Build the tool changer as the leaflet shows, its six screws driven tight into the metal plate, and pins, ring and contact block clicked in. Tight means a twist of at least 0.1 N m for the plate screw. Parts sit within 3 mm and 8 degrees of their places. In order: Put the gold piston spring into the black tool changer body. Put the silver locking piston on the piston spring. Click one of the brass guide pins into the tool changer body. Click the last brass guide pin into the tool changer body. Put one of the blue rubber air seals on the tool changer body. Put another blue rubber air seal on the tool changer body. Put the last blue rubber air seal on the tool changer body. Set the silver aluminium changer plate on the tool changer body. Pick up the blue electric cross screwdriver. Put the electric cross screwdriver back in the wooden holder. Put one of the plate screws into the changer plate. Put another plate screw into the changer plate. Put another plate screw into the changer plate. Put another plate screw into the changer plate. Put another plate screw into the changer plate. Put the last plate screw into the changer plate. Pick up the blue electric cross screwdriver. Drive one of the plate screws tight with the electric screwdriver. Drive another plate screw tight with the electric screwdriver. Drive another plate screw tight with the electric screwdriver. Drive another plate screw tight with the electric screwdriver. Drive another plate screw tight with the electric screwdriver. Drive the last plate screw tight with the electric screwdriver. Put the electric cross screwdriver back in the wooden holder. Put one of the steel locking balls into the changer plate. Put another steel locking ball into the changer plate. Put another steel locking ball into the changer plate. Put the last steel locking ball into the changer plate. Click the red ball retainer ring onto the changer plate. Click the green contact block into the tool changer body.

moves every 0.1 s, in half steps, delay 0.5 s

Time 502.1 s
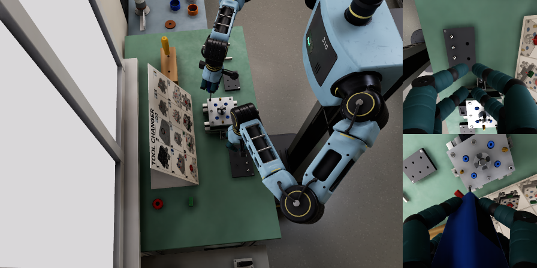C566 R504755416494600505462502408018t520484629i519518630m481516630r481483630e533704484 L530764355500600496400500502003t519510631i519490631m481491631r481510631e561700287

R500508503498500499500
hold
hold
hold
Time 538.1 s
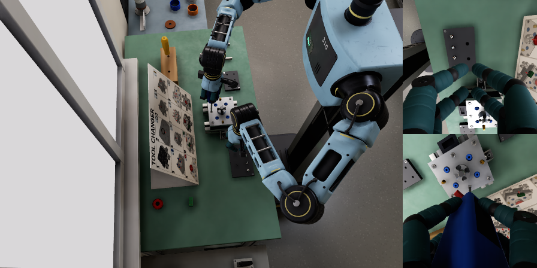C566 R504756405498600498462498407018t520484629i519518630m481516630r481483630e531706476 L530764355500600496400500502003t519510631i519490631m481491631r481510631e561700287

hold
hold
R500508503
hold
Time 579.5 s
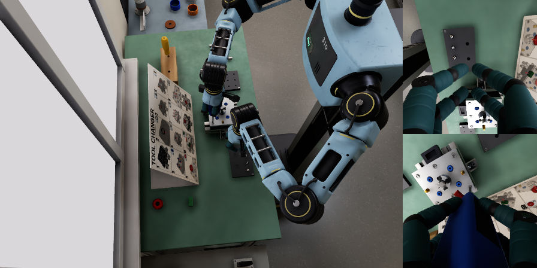C566 R505756391499600500463499407018t520484629i519518630m481517630r481483630e529707462 L530764355500600496400500502003t519510631i519490631m481491631r481510631e561700287

hold
hold
hold
hold
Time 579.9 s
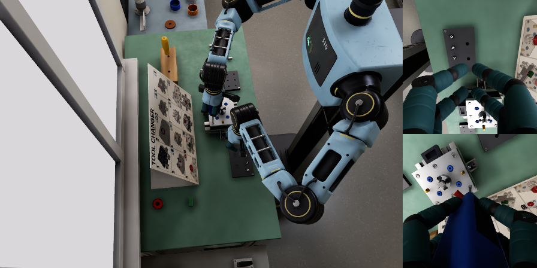C566 R505756391499600500463499407018t520484629i519518630m481517630r481483630e529707462 L530764355500600496400500502003t519510631i519490631m481491631r481510631e561700287

hold
hold
hold
hold
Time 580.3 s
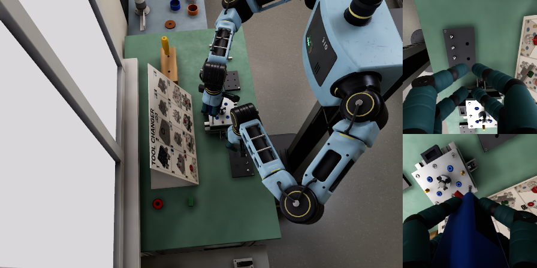C566 R505756391499600500463499407018t520484629i519518630m481517630r481483630e529707462 L530764355500600496400500502003t519510631i519490631m481491631r481510631e561700287

hold
hold
hold
hold
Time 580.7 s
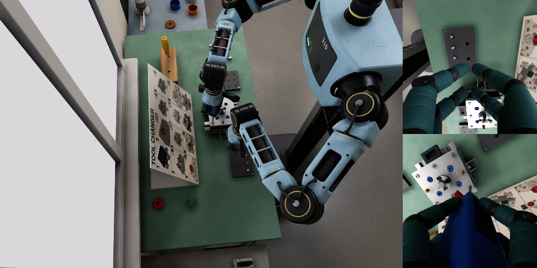C566 R505756391499600500463499407018t520483629i519518630m481517630r481484630e529707462 L530764355500600496400501502003t519510631i519490631m481491631r481510631e561700287

hold
hold
R502500501
R502492501
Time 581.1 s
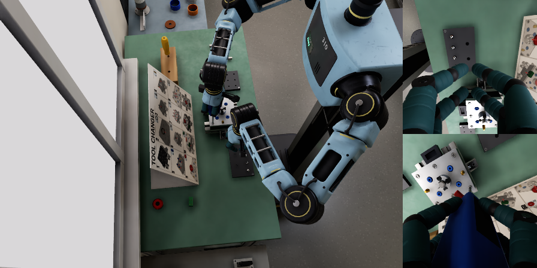C566 R505756391499600500463499407018t520484629i519518630m481517630r481483630e529707462 L530764355500600496400501502003t519510631i519490631m481491631r481510631e561700287

R503478502
R506466502
R520458503
R536464505
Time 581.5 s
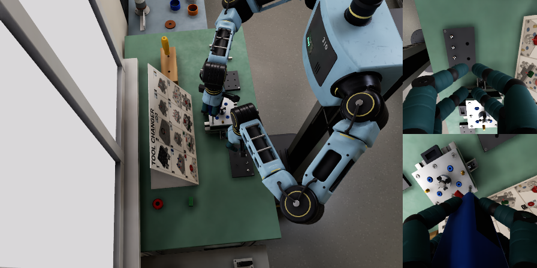C566 R505756391499600500463499407018t520484629i519518630m481517630r481483630e529707462 L530764355500600496400501502003t519510631i519490631m481491631r481510631e561700287

R547484508
R550494507
R550498510498502499500
R551496508
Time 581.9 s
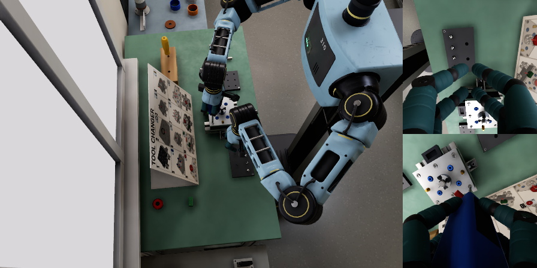C566 R505752391499600500463499407018t520484629i519518630m481517630r481483630e528707463 L530764355501600496400501502003t519510631i519490631m481491631r481510631e561700287

R553496510
R554496508
R551500508
R544504505
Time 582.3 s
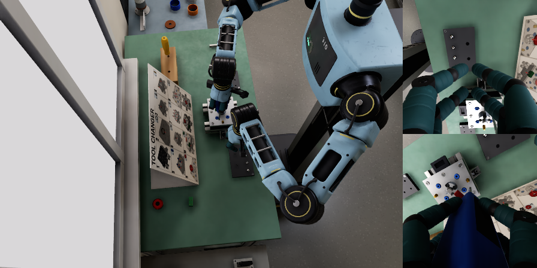C566 R514750392499600499462499407018t520484629i519518630m481517630r481483630e529708465 L530764355500600496400501502003t519510631i519490631m481491631r481510631e561700287

R532514504
R519520502
R510518503
R506512502
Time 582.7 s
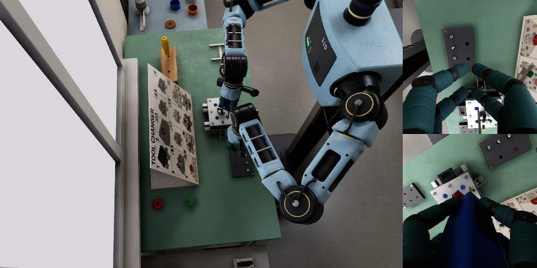C566 R522750393498600499462498408018t520484629i519518630m481517630r481483630e531710467 L530764355500600496400501502003t519510631i519490631m481491631r481510631e561700287

hold
hold
hold
hold
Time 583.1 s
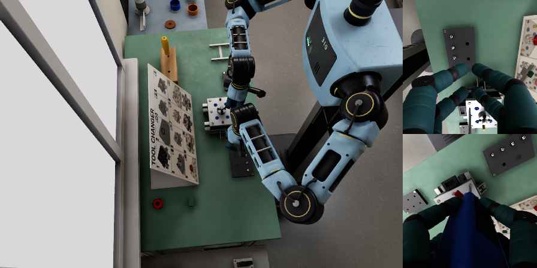C566 R526753394499600499462498408018t520484629i519518630m481517630r481483630e532712467 L530764355500600496400501502003t519510631i519490631m481491631r481510631e561700287

R500500503
R500502503
R500502503
R502502501
R502502501
R502502501
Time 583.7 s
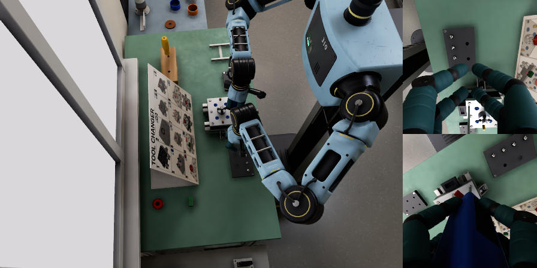C566 R526754394499600499462499408018t520484629i519518630m481517630r481483630e533712468 L530764355500600496400501502003t519510631i519490631m481491631r481510631e561700287

R502502501
R503504502
R503504502
hold
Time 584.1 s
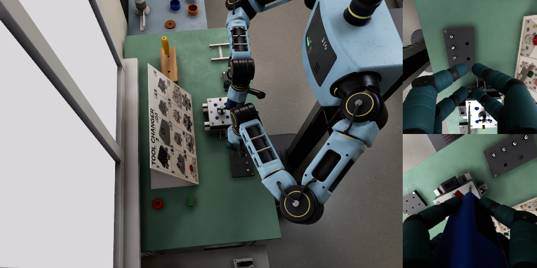C566 R526755394499600499462499408018t520484629i519518630m481517630r481483630e533713468 L530764355500600496400501502003t519510631i519490631m481491631r481510631e561700287

hold
hold
hold
hold
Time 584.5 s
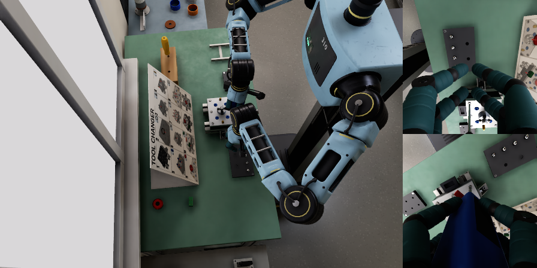C566 R526756394499600499462499408018t520484629i519518630m481517630r481483630e533713468 L530764355500600496400501502003t519510631i519490631m481491631r481510631e561700287

hold
hold
hold
hold
R500498503
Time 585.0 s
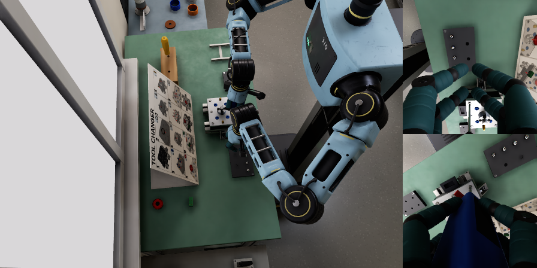C566 R526756394499600499462498408018t520484629i519518630m481517630r481483630e533713468 L530764355500600496400501502003t519510631i519490631m481491631r481510631e561700287

R500494503
R502490501
R502486501
R503486502
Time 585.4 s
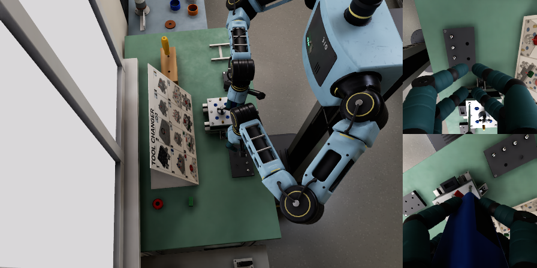C566 R526756394499600499462498408018t520484629i519518630m481517630r481483630e533713468 L530764355500600496400501502003t519510631i519490631m481491631r481510631e561700287

R503488502
hold
hold
hold
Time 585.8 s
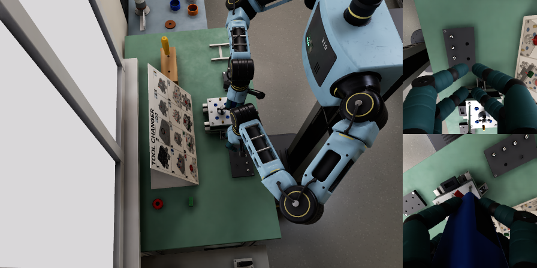C566 R526755394499600499462498408018t520484629i519518630m481517630r481483630e533712468 L530764355501600496400501502003t519510631i519490631m481491631r481510631e561700287

hold
hold
hold
hold
